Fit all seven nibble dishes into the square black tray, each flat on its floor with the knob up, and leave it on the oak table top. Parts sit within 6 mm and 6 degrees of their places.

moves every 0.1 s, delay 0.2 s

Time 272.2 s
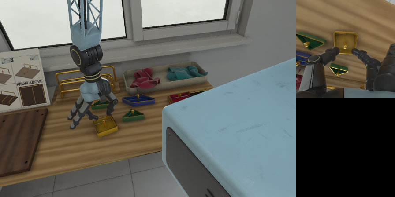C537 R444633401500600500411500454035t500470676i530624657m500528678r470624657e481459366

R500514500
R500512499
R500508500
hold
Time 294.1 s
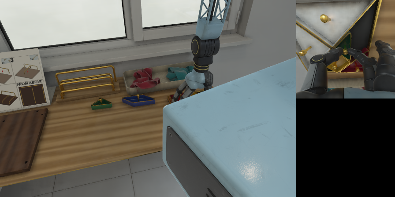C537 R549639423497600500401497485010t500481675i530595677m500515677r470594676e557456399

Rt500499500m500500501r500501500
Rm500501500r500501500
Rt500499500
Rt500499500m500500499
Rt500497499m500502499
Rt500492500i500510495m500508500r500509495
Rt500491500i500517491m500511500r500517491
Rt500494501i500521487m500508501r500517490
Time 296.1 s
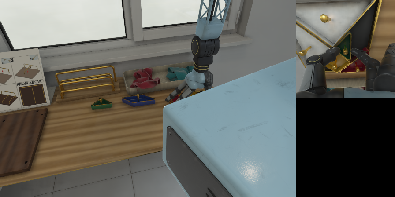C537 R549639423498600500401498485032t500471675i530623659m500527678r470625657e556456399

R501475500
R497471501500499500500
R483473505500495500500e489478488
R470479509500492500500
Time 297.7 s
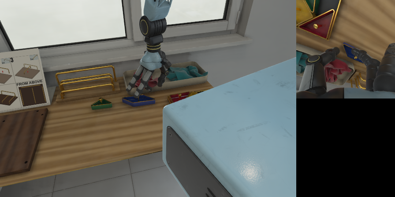C537 R499622439501600499420500441035t500470676i530623659m500528678r470625657e528451391

R467509510500491500500
R477514508501493500500
R488517505
R496516501
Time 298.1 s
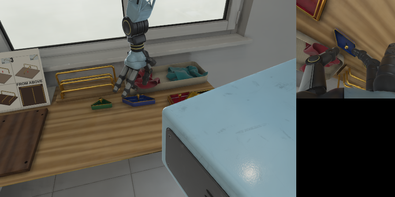C537 R482624444500600498430499428035t500470676i530623659m500528678r470625657e521459392

R500513499
R501508500
R500503500
hold
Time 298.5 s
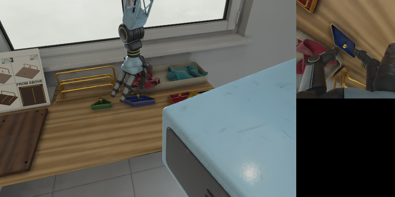C537 R479630445500600499432500426035t500470676i530623659m500528678r470625657e519466393

hold
hold
R501503500
R501506500
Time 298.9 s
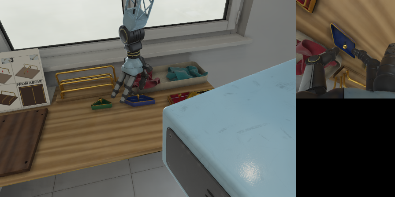C537 R479631445500600500432500426035t500470676i530623659m500528678r470625657e518466393

R501510500
R500512500
R500514500
R500514500500499500500
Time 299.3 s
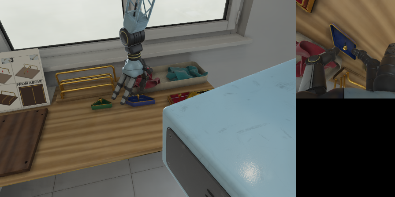C537 R480634445500600499432500426035t500470676i530623659m500528678r470625657e518468394

R501512499
R501508499
R500503500
hold
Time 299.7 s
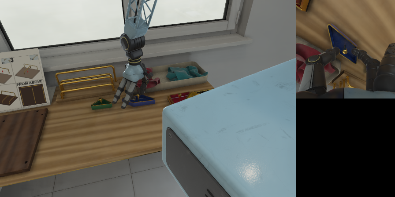C537 R480640445500600499433500426035t500470676i530623659m500528678r470625657e518473395

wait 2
Rt500503500i500502498m500497500
Rt500504500m500495500
Rt500504500
Rt500504500m500495500
Rt500504500m500495500
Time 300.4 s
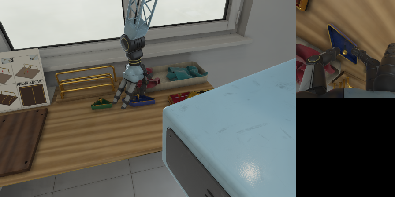C537 R480640445500600499433500426031t500472676i530622659m500526678r470625657e518474395

Rt500504500m500495500
Rt500504500m500495500
Rt500504500m500495500
Rt500504500m500495500
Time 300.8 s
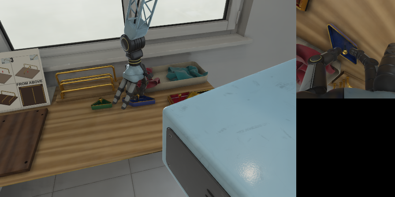C537 R480640445500600499433500426021t500476675i530622660m500521678r470625657e518474395

Rt500501500m500495500
Rt500499500m500495500
Rt500503499m500494498
Rt500511496i500499500m500484493r500496503
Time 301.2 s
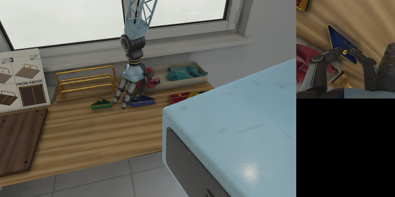C537 R480640445500600499433500426014t500478676i530622660m500515679r470625657e518474395

Rt500518493i500495504m500475487r500492506
Rt500519492i500492506m500474486r500492507
Rt500519492i500493505m500473486r500492506
Ri500496503r500492506
Ri500499501r500492506
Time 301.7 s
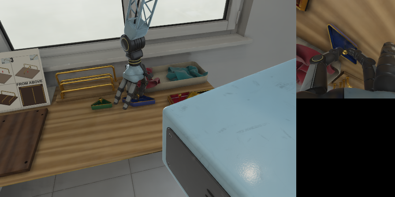C537 R480640445500600499433500426010t500481675i530612667m500513677r470618663e518474395

Rr500492505
R500498500i500501499r500492505
R500495500
R501490500r500493504
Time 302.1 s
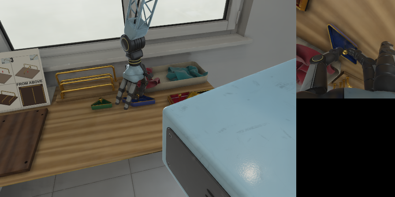C537 R480640445500600499433500426010t500481675i530609670m500514677r470608670e518474395

R501485500i500497502r500494503
R500479500i500495503
R499474500r500497501
R501469499500501500500i500498501r500497501
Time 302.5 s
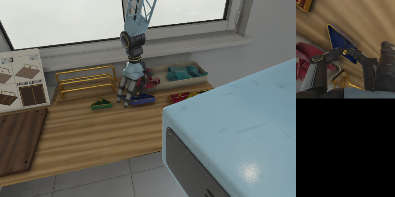C537 R480636445500600499433500426010t500481675i530607671m500514678r470600674e518471394

R504465497500503500500i500498501r500496501
R510469495500508500500
R517479490499513500500
R523490487499517500500i500498501r500499501
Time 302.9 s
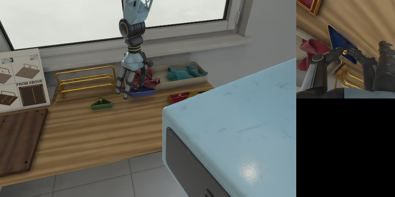C537 R481623445500600500431500428009t500481675i530603673m500514678r470596676e520460392

R525496486499518500500
R524498486500519500500
R524499485500518499500i500498501
R524499486499518499500
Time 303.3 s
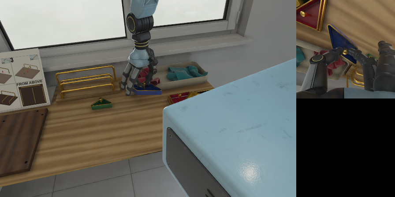C537 R490619439499600499415499447009t500481675i530601674m500514678r470595676e523451389

R524499486499518500500e501490496
R525500486500518500500
R524499485500518500500
R524499485500518499500
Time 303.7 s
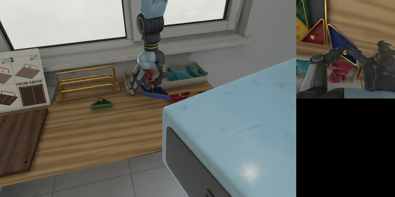C537 R500619433499600499404499471009t500481675i530600674m500514678r470594677e524447387

R526499486499518499500
R525499485499518500500
R524499485500519500500
R524499486500519500500
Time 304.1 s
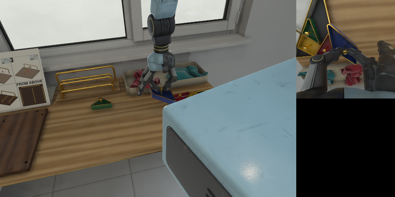C537 R510619427500600499400500497009t500481675i530600674m500514678r470594677e525443386

R524499486500518500500
R524500486500518500500
R524500486500518500500
R524499486499518499500
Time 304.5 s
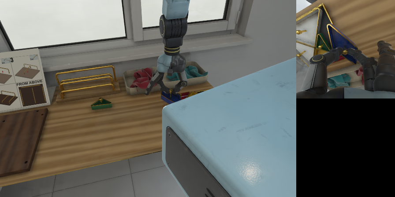C537 R520619421499600500403499524009t500481675i530600674m500514678r470594677e529440386

R524499486499518499500
R523501486500517500500
R522504487500516500500
R518510490500513500500
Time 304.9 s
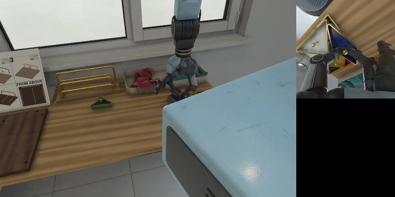C537 R530619415500600499413500549009t500481675i530600674m500514678r470594677e533438386

R511517493500509500500
R506521496500505500500
R502519499
R501514499
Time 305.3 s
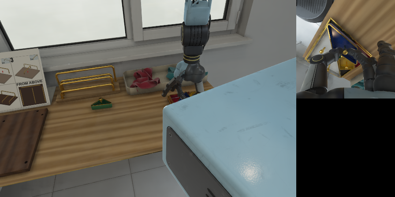C537 R537624411499600500422500563009t500481675i530600674m500514678r470594677e538440389

R500508500
R500504500
hold
hold
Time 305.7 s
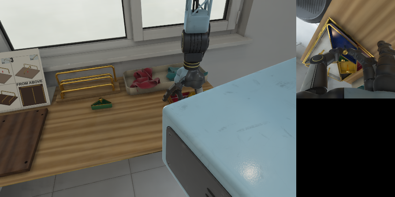C537 R537630411499600500423500563009t500481675i530600674m500514678r470594677e539446392

hold
R500500501
R500501502
R500502502
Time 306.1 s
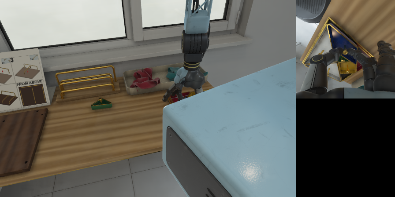C537 R537630411499600500423500563009t500481675i530600674m500514678r470594677e539447392

R500503501
R500504500
R500506500
R500506500
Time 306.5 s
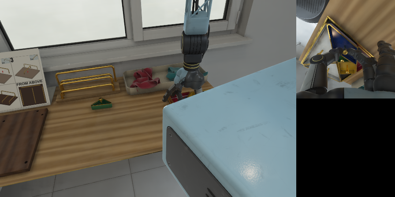C537 R537631412499600500423500563009t500481675i530600674m500514678r470594677e539448393

R500505499
R500502500
hold
hold
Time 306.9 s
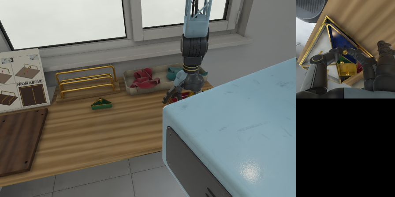C537 R537634412499600500423500563009t500481675i530600674m500514678r470594677e539450394

hold
R500501499500499500500
R500502499
R500504500
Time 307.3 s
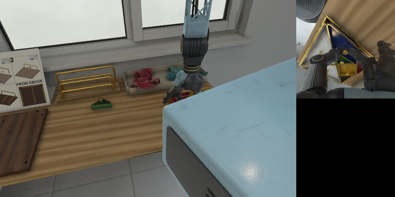C537 R537634412499600500422500563009t500481675i530600674m500514678r470594677e539450394

R500506500
R500508500
R500508500
R500506500
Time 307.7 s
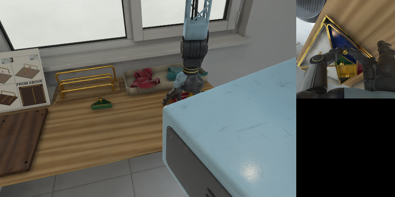C537 R537636412499600500422500563009t500481675i530600674m500514678r470594677e539452395

R500503500
hold
hold
R500501499t500509497i500499500m500486494
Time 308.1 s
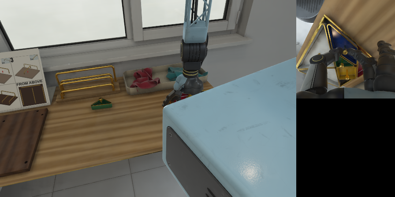C537 R537639412499600500422500563009t500481675i530600674m500514677r470594677e539455396

Rt500499500i500499500m500499500
R500500500i500501500m500501500
Rt500499500i500501500
Rm500500499
Rt500499500m500501500
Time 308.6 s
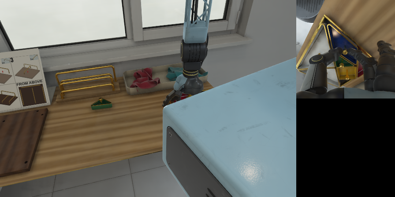C537 R537639412499600500422500563013t500479675i530600674m500515678r470594677e539455396

Rt500495500i500501499m500505500r500502499
Rt500490500i500512492m500511500r500516492
Ri500518488r500520488
Rt500495500i500519487m500506500r500521487
Rt500500501i500514490r500514490
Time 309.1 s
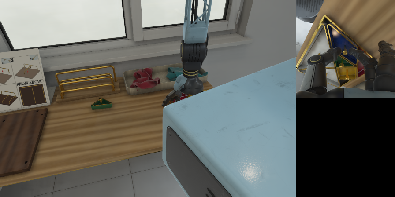C537 R537639412499600500422500563025t500473676i530605671m500522678r470602673e539455396

Rt500502500i500508493r500512491
Ri500504496
Ri500503497r500505496
Ri500503497
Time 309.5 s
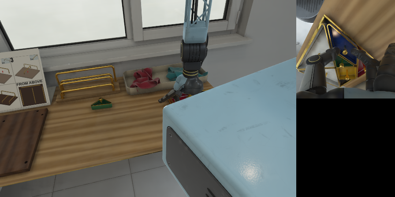C537 R537639412499600500422500563031t500471676i530621660m500526678r470621660e539455396

Ri500503497
Ri500503497r500501499
R500498500t500498500i500503497m500502500
R500495500i500506494
R500489499
R500484499
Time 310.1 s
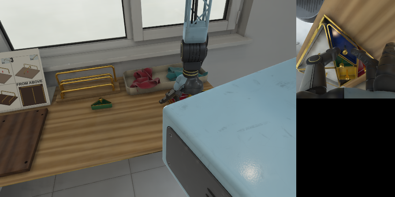C537 R537639412499600500422500563031t500472676i530618662m500526678r470623658e539455396

R499477500m500501500r500502498
R498472501
R489471504500498500500
R474477507500495500500
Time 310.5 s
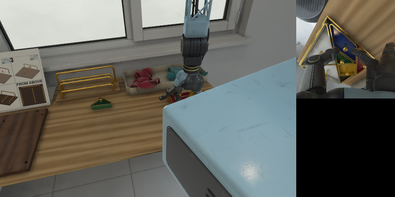C537 R537632412499600500422500563035t500470676i530619662m500528678r470623658e539449393

R461485509499493500500
R454493512499492500500
R452497513500492500500
R451499513500492500500i500503497e460507488
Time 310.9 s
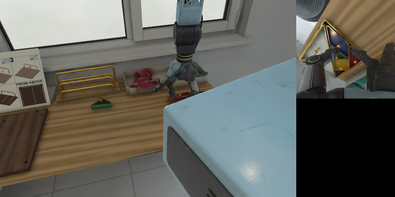C537 R527623414499600500418499558035t500470676i530619662m500528678r470623659e532441387

R450500512500491500500
R450500512500491500500i500506495
R452500512501492500500
R452499512501492500500
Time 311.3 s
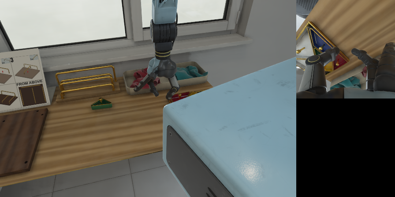C537 R507622420499600499412500547035t500470676i530618663m500528678r470623659e516443383

R451500512500491500500
R451499513500491500500
R452500514500492501500
R451500514501492501500
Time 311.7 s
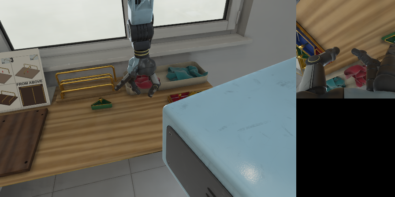C537 R487622425500600499407500536035t500470676i530624658m500528678r470623659e504448378

R451500513501492501500
R450500513501491500500
R452500513500491500500
R452501512500491501500
